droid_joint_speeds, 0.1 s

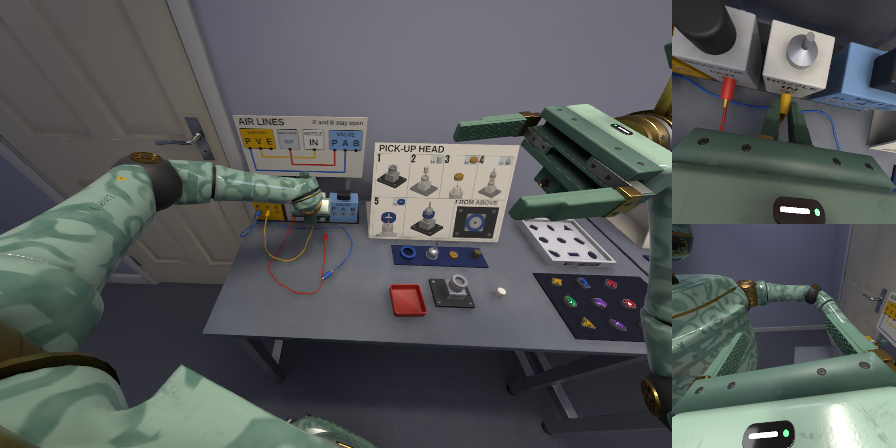R joints 61 21 -22 103 -84 100 -75, 394 -45 453, -43 90 -7, 89 44 11, 110. L joints 88 40 -107 83 -148 66 63, 626 288 58, 49 16 -86, 31 -95 0, 12. Torso joints 312. Base. Camera 150 29 570, 65 25 -71, 36 -93 0

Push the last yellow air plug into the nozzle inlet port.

[-0.01, 0.00, 0.01, 0.02, 0.00, 0.00, 0.01, 0.00, -0.01, -0.01, 0.03, -0.07, 0.04, -0.04, -0.03, 1.00, 0.000, 0.000, 0.000, 0.00]
